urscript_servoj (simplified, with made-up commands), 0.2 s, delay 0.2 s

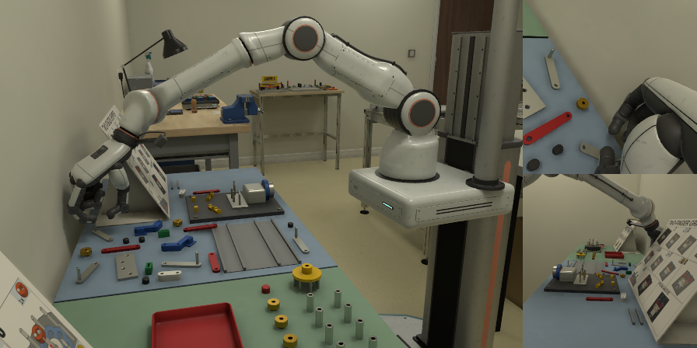R joints 9 52 65 18 35 -58, 867 -59 868, 3 -8 -100, 94 34 0, 10, tips 25 44 155, 25 89 156, 9 62 106, -14 57 94, -31 56 84. Torso joints 505. Base. Camera 804 1018 1264, -29 -92 -28, -95 31 -2
servoj([0.1506, 0.9074, 1.1356, 0.3089, 0.6105, -1.0168])
rq_move(237)
set_thumb([0.025, 0.044, 0.155])
set_index([0.025, 0.089, 0.156])
set_middle([0.009, 0.062, 0.106])
set_ring([-0.014, 0.057, 0.094])
set_little([-0.031, 0.056, 0.084])
set_torso([0.505])
set_base([0.000, 0.000, 0.0000])

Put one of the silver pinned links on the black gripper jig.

servoj([0.1498, 0.9456, 1.1719, 0.3856, 0.5301, -1.0529])
set_thumb([0.024, 0.045, 0.154])
set_ring([-0.014, 0.058, 0.094])
set_little([-0.030, 0.056, 0.084])
